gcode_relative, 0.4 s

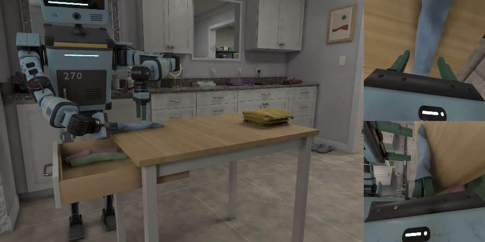R 493 97 784, -48 85 -22, 41 0 -91, 4. L 489 213 822, -2 -2 -100, -100 0 2, 71. Base. Camera 1630 -150 1017, -87 45 -18, 46 89 -1

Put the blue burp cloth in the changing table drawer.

T1 G91 G1 X0.0 Y0.0 Z0.0 A0.0 B0.0 C0.0 S3.0
T2 G91 G1 X-0.3 Y-5.7 Z-16.8 A1.5 B-0.4 C0.0 S65.3
